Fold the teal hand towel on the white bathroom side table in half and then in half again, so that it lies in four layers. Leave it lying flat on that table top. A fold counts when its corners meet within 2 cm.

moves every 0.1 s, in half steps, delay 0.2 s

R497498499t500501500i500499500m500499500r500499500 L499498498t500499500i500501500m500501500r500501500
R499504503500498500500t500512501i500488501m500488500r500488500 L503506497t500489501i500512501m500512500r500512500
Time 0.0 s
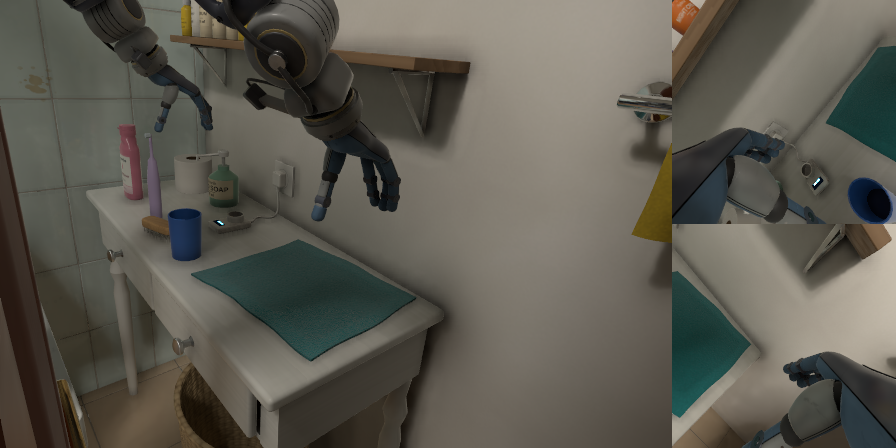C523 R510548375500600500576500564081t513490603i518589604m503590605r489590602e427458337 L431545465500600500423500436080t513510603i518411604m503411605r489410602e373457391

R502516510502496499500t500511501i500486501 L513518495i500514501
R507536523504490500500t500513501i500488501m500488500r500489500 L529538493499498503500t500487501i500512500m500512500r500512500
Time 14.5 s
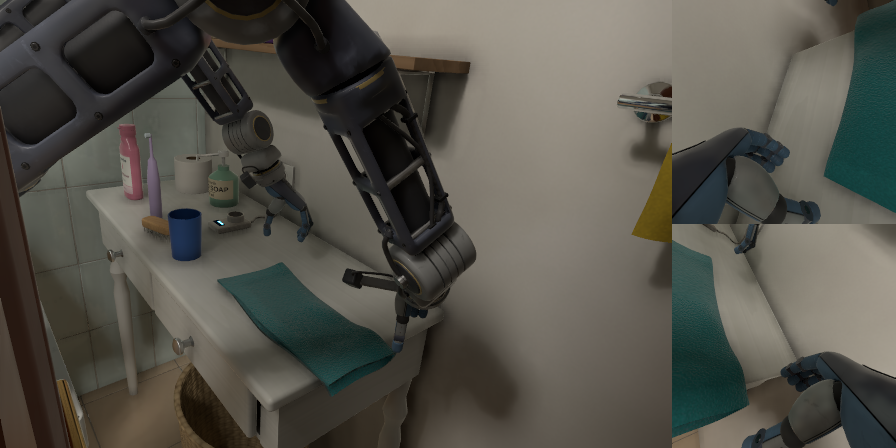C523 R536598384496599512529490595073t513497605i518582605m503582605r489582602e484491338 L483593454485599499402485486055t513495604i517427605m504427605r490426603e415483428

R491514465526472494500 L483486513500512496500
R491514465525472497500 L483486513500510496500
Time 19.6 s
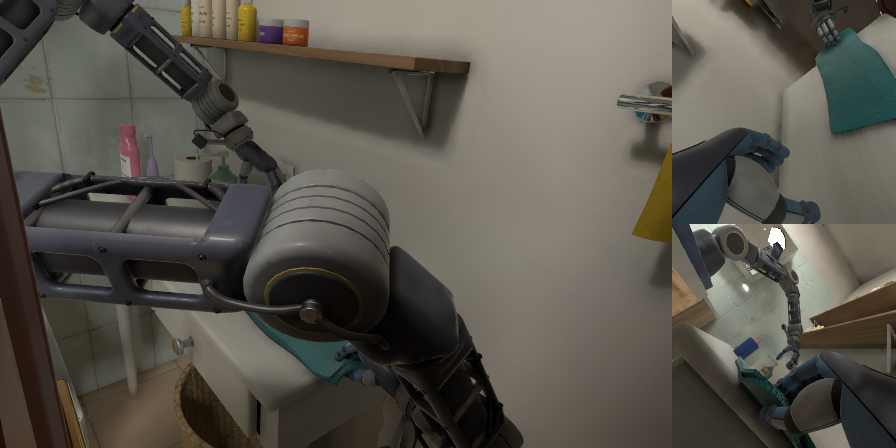C523 R515610377451562562462421548007t512526606i518546606m502544608r490547602e502539321 L468580471503600501405503530055t513495604i517427605m504427605r490426603e385487449

R499498498t502523492i498488495m502489494
Rt504534485i498482492m502486493
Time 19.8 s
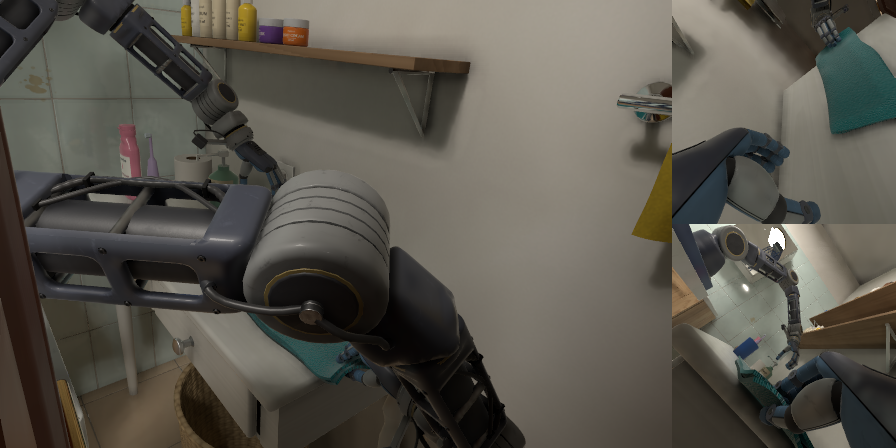C523 R515610377451562562462421548006t512526606i518544606m502544608r490544602e502539321 L468580471503600501405503530055t513495604i517427605m504427605r490426603e385487449

Rt505537482i498480490m502485492r501495497
Rr502494497
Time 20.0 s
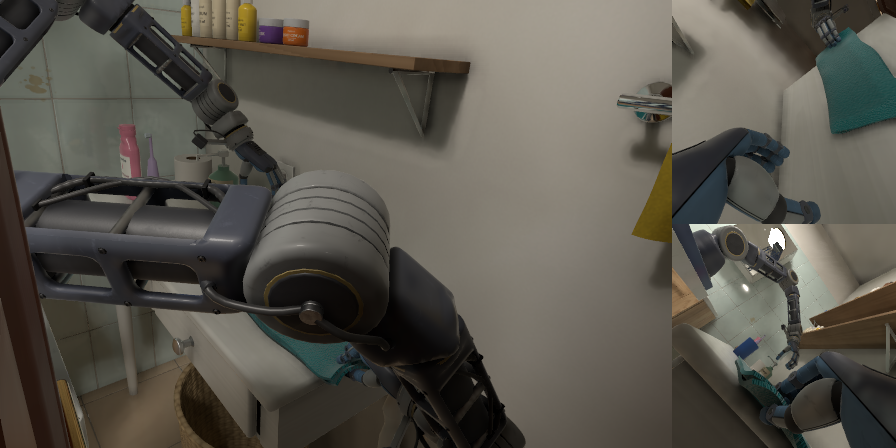C523 R515610377451561562462421548005t512526606i517543606m502543607r489541603e502539321 L468580471503600501405503530055t513495604i517427605m504427605r490426603e385487449

hold
hold
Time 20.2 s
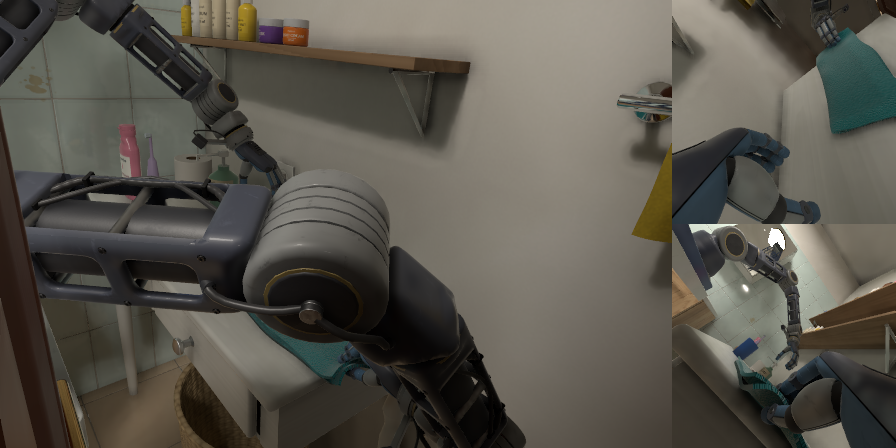C523 R515609377451561562462421548003t512528605i518543606m503542607r489541603e502539321 L468580471503600501405503530055t513495604i517427605m504427605r490426603e385487449

hold
Rr500498498
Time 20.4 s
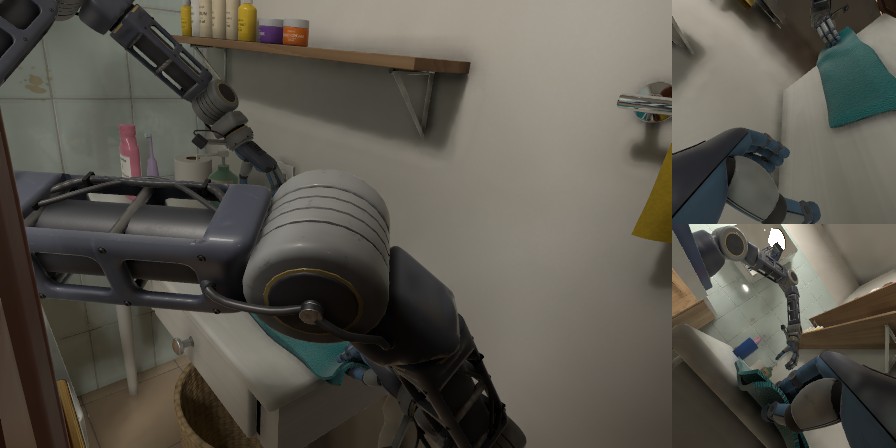C523 R515609377451561562462421548002t513528605i518544606m503542607r490538602e502539321 L468580471503600501405503530055t513495604i517427605m504427605r490426603e385487449

hold
R497500499
R496494501497500497500r500498499
R493484503491500493500
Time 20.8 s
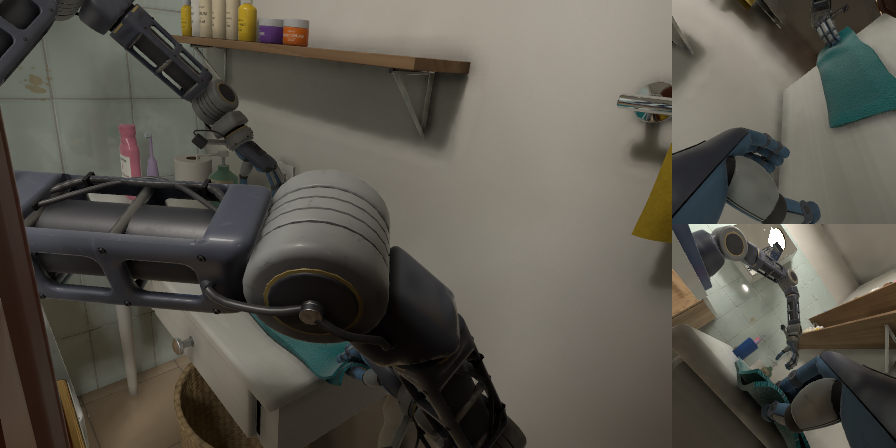C523 R515609377451561562462421548002t513528605i519544606m503542607r490539601e502539321 L468580471503600501405503530055t513495604i517427605m504427605r490426603e385487449

R490470508484500487500
R488458513478500481500
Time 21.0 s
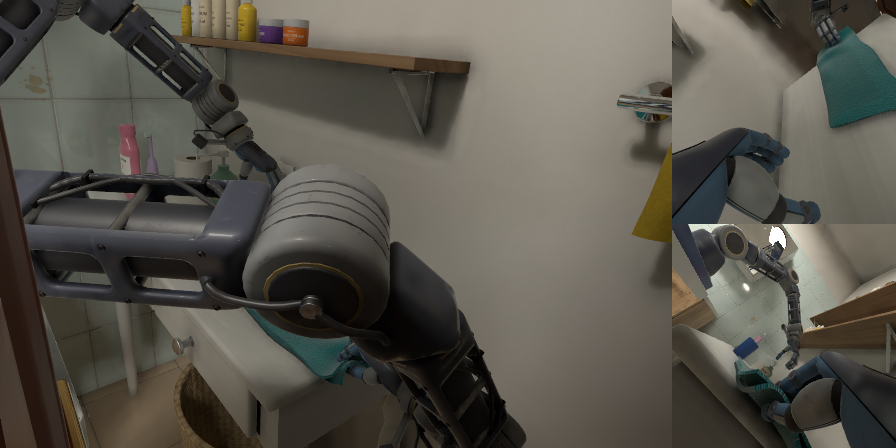C523 R515608377453564560460423551002t513528605i519544606m503542607r490539601e502535321 L468580471503600501405503530055t513495604i517427605m504427605r490426603e385487449

R483450517472500478500i497480490e476392533
R480448521471500479500
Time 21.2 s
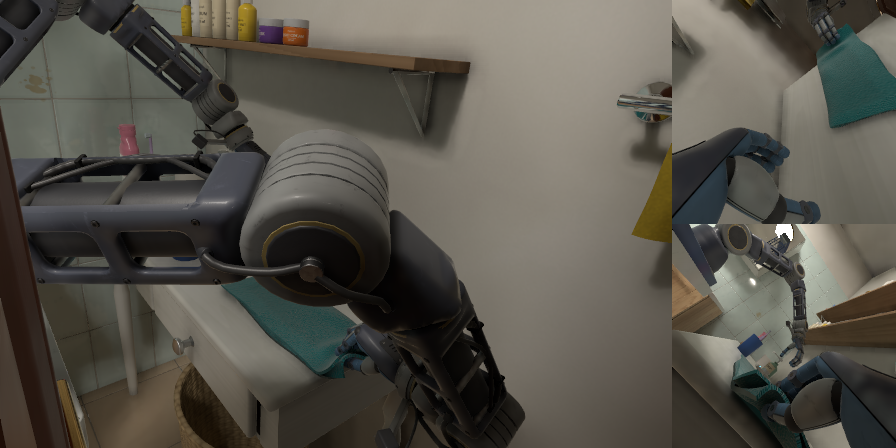C523 R514604379457572555456430556002t513528605i519544606m503542607r489539601e500526323 L468580471503600501405503530055t513495604i517427605m504427605r490426603e385487449

R478450526472500477500
R473456530472500477500r501498499
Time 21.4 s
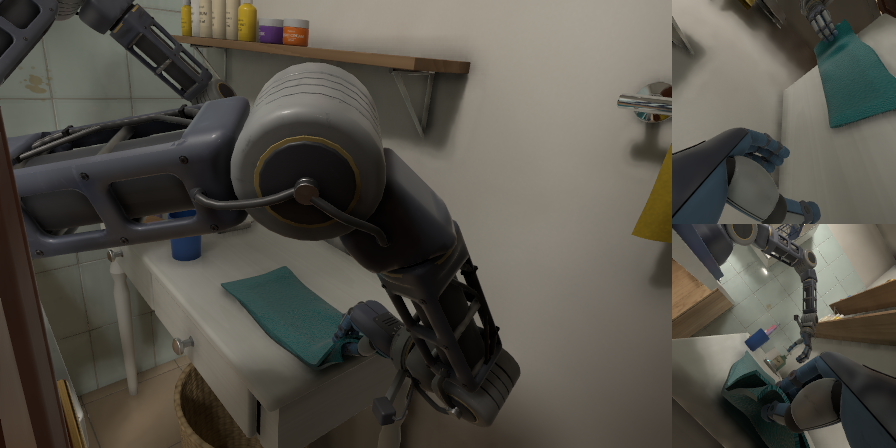C523 R513600380462578549452438562002t513528605i518543606m503542607r490539601e499520325 L468580471503600501405503530055t513495604i517427605m504427605r490426603e385487449

R468456534472500477500
R465458537471500479500
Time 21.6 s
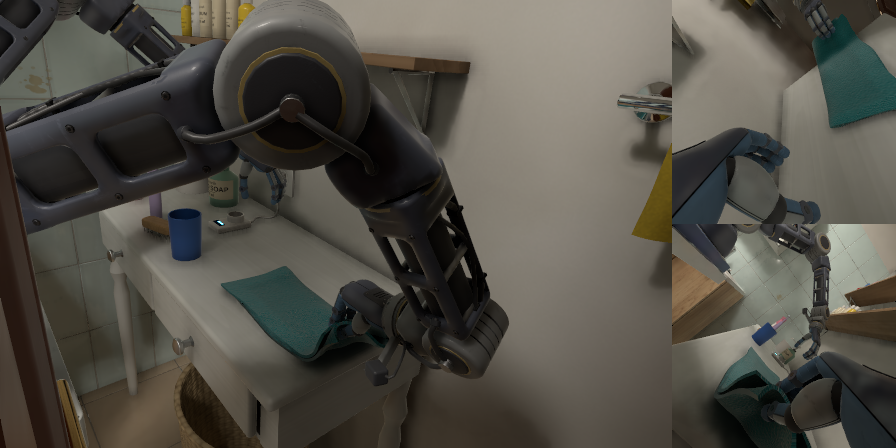C523 R510595384471588538446452569002t513528605i518543606m503541607r490538601e492504331 L468580471503600501405503530055t513495604i517427605m504427605r490426603e385487450

R464462540471500479500
R464466541472500477500
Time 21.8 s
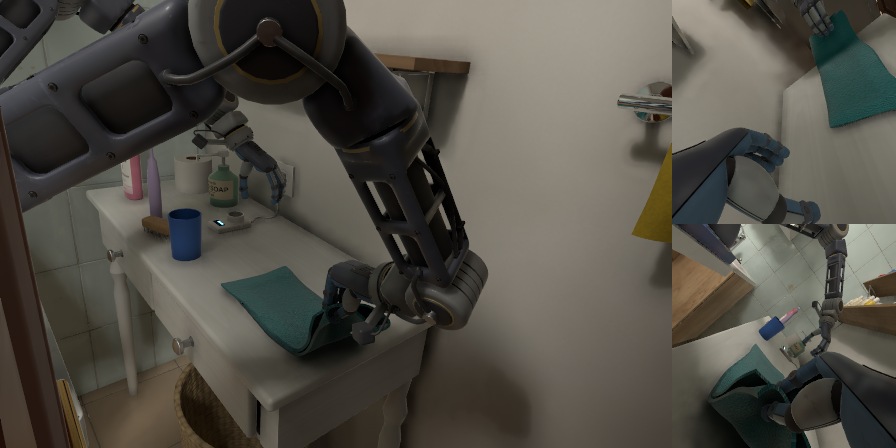C523 R507591387478593528443464574002t513528605i518543606m503541607r490538601e486495336 L468580471503600501405503530055t513495604i517427605m504427605r490426603e385487450

R463472542472502477500
R461480543470502477500
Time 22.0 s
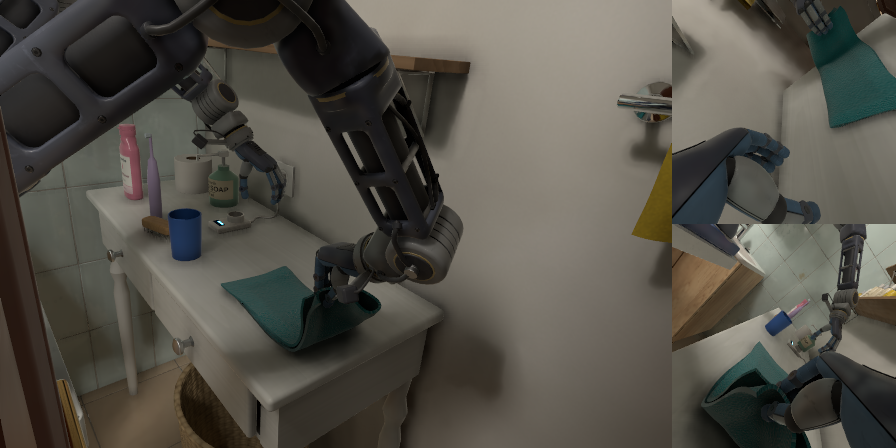C523 R503588391486597518440477577001t513528605i518543606m503541607r490538601e480487341 L468580471503600501405503530055t513495604i517427605m504427605r490426603e385487450

R458488546470500477500
R457492549472500478500
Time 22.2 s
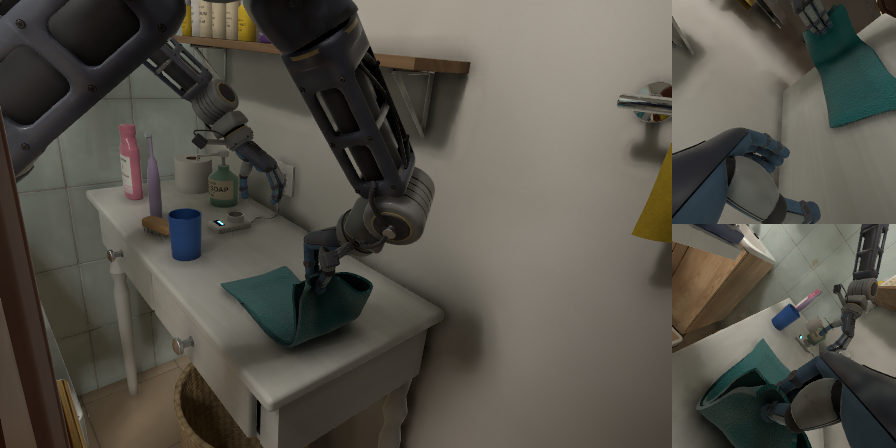C523 R499586396494600507439491579001t513528605i518543606m503541606r490538601e473481346 L468580471503600501405503530055t513495604i517427605m504427605r490426603e385487450

R457496549472502478500
R457500549472502477500
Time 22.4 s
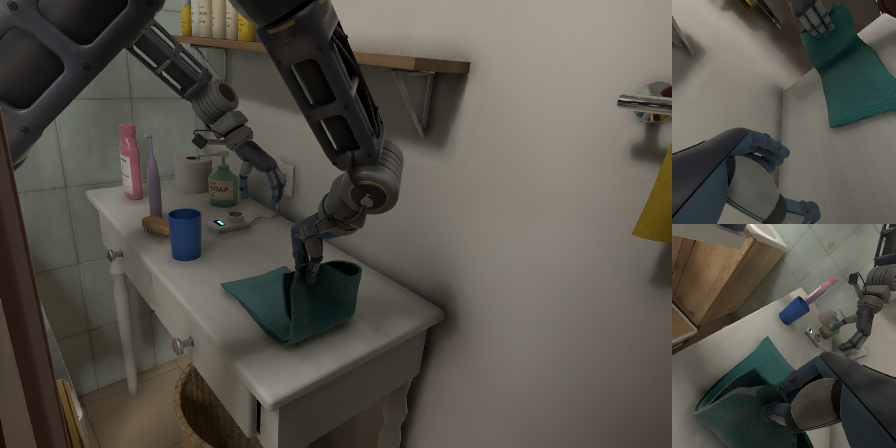C523 R495585401503600497439504579001t513528605i518543606m503541606r490538601e467478352 L468580471503600501405503530055t513495604i517427605m504427605r490426603e385487450

R457508551472500477500
R455518551471500479500
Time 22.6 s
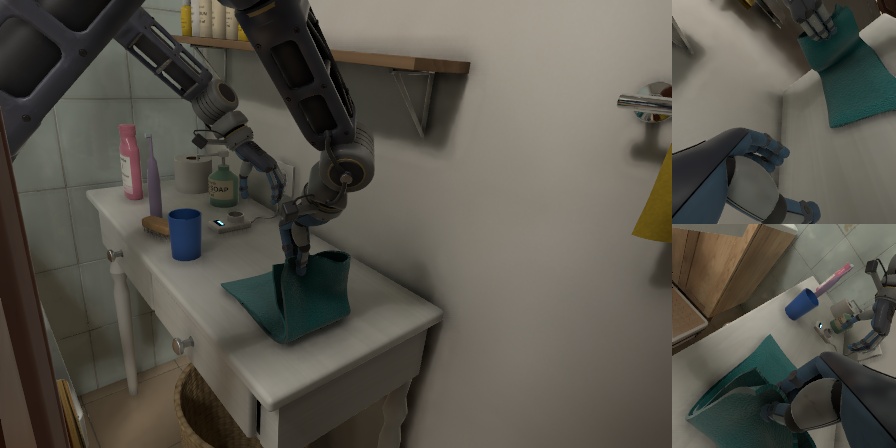C523 R491585406511598486441517579001t513528605i518542606m503541606r490538601e461475358 L468580471503600501405503530055t513495604i517427605m504427605r490426603e385487450

R454528552471502479500
R452534553472502478500
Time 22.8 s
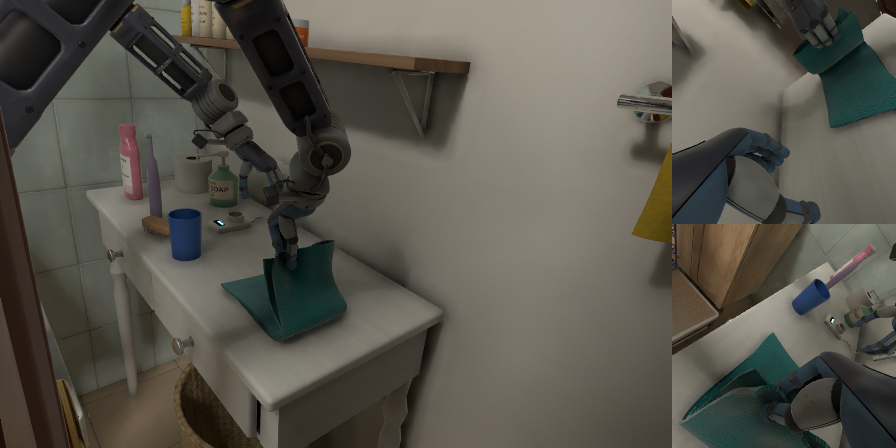C523 R488586410517596479442527577001t513528605i518542606m503541606r490537600e459475362 L468580471503600501405503530055t513495604i517427605m504427605r490426603e385487450

R455538549475502480500
R460538545476502481500e442532589
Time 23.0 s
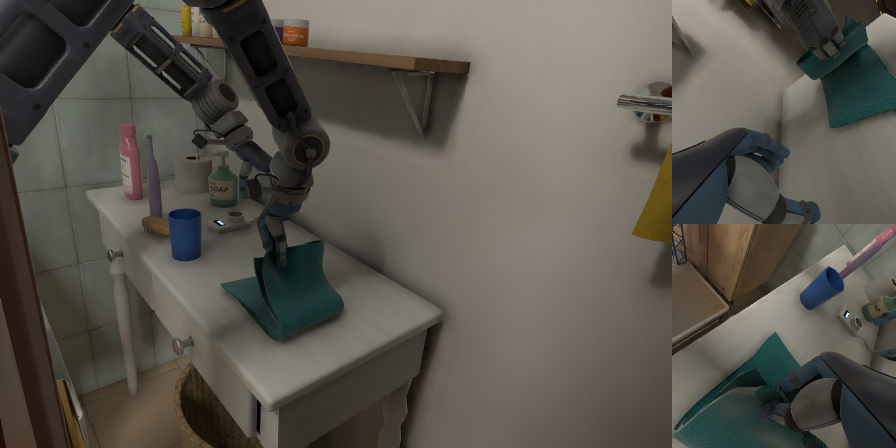C523 R482590416525591466446542573001t513528605i518542606m503541606r490537600e451477375 L468580471503600501405503530055t513495604i517427605m504427605r490426603e385487450

R466540539481502484500
R470542533485500489500
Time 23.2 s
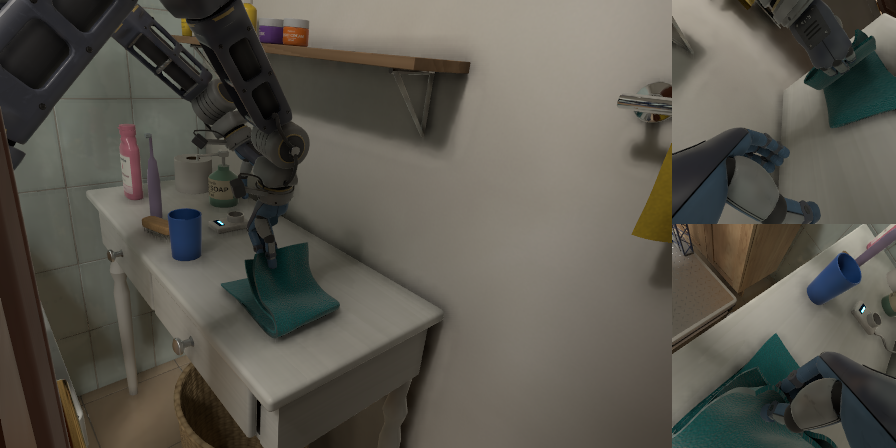C523 R478595421531585458449552569001t513528605i518542605m503540606r490537600e445480384 L468580471503600501405503530055t513495604i517427605m504427605r490426603e385487450

R476540526488500492500
R481536522490500491500
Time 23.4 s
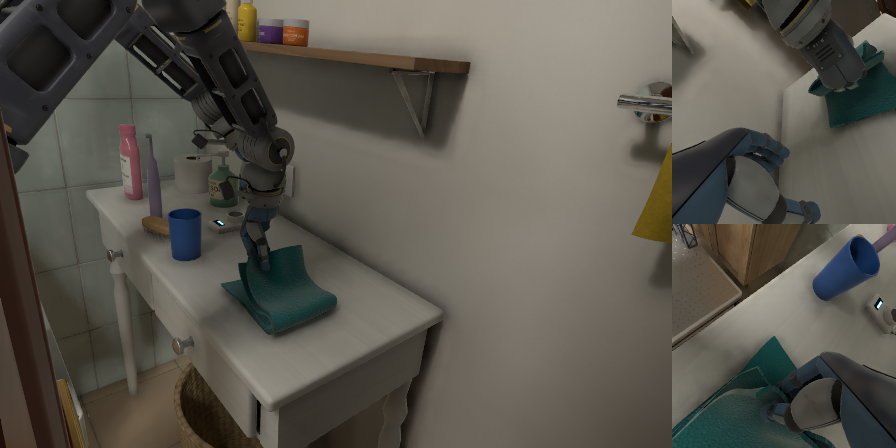C523 R475599425534581453452558566001t513528605i518542605m503540606r490537600e441484391 L468580471503600501405503530055t513495604i517427605m504427605r490426603e385487450

R484528515493500494500
R488518509496500495500
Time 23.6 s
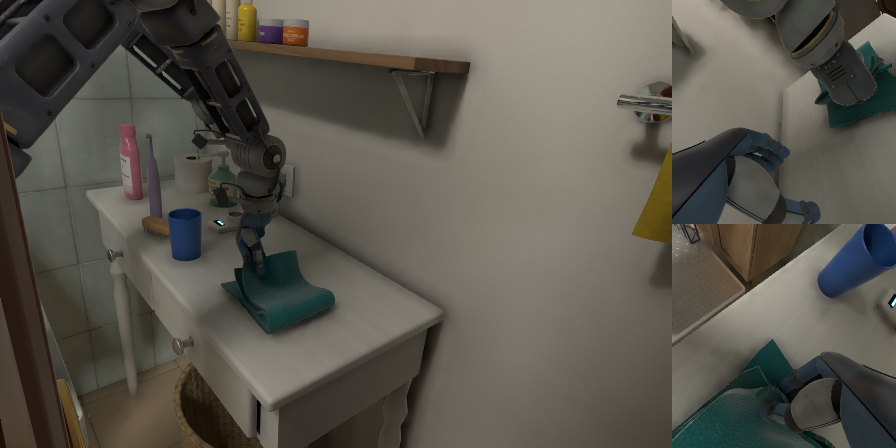C523 R473603427537578450454562563001t513528605i518542605m503540606r490537600e438488396 L468580471503600501405503530055t513495604i517427605m504427605r490426603e385487450

R493508505
hold
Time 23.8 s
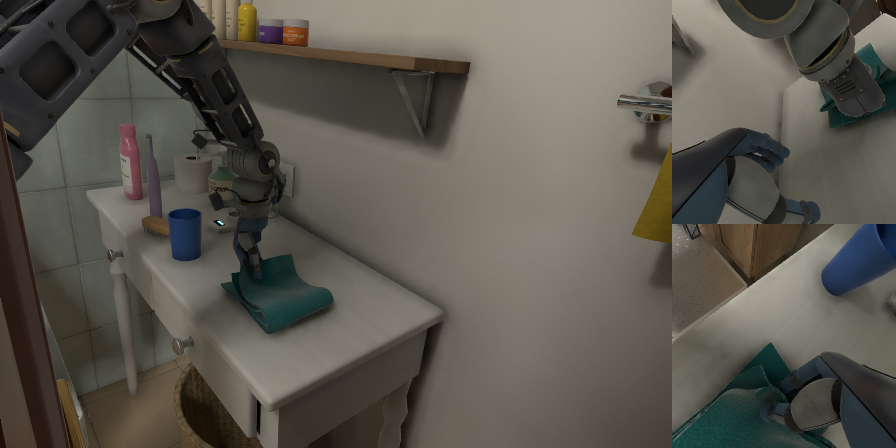C523 R472605428538577449455564562001t513528605i518542605m503540606r490537600e437490398 L468580471503600501405503530055t513495604i517427605m504427605r490426603e385487450

hold
hold
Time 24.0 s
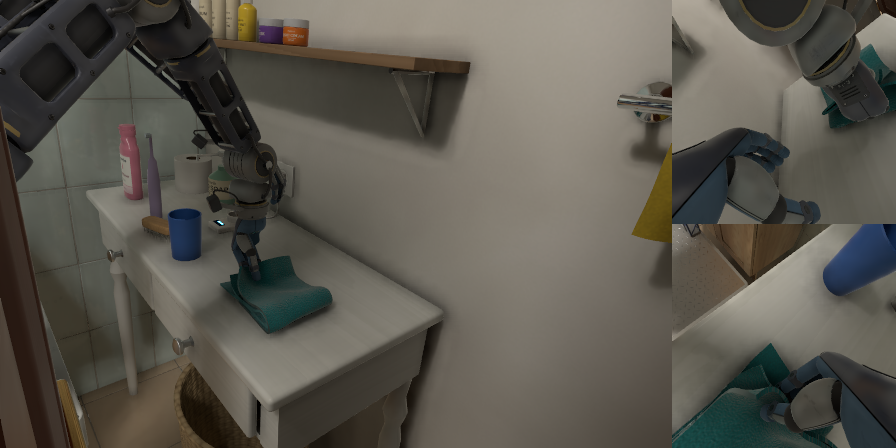C523 R472606429539577448455564562001t513528605i518542605m503540606r490537600e436490399 L468580471503600501405503530055t513495604i517427605m504427605r490426603e385487450

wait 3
R497492499
R496484501
R493480505
